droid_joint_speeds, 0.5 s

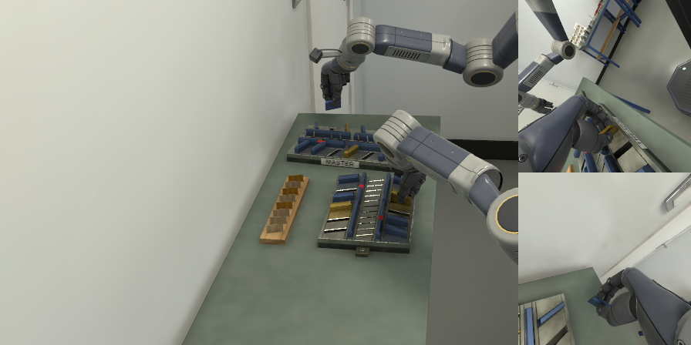R joints 38 49 -53 74 0 -89 66, 605 -366 74, 4 -6 -100, 57 -82 8, 5, tips 15 36 124, 24 56 125, 7 57 125, -10 43 56, -22 42 51. L joints 56 52 -94 102 86 -64 -78, 392 55 44, 25 -18 -95, 37 93 -8, 5, tips 15 -36 124, 24 -57 125, 6 -56 126, -10 -43 56, -22 -42 51. Torso joints 646. Base. Camera 305 1344 759, 26 -85 -45, -97 -25 -8

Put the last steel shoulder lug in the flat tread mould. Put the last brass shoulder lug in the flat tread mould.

[0.00, 0.00, 0.00, 0.01, 0.00, 0.00, 0.00, 1.00, 0.000, 0.000, 0.000, 0.000, 0.000, 0.000, 0.000, 0.000, 0.000, 0.000, 0.000, 0.000, 0.000, 0.000, 0.000, -0.16, 0.04, 0.08, -0.16, 0.11, -0.11, 0.08, 1.00, 0.000, 0.000, 0.000, 0.000, 0.000, 0.000, 0.000, 0.000, 0.000, 0.000, 0.000, 0.000, 0.000, 0.000, 0.000, 0.000, 0.000, 0.000, 0.000]
